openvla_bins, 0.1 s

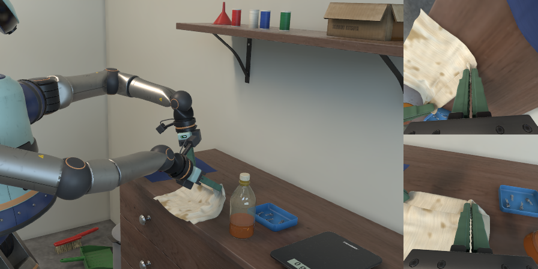R 43 150 1333, 64 40 66, 63 23 -74, 2. L -26 119 1455, 16 96 22, 18 -25 95, 3. Camera 581, 3 -96 -28

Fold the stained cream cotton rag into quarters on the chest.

128 129 129 128 128 128 8 131 129 131 127 133 129 18
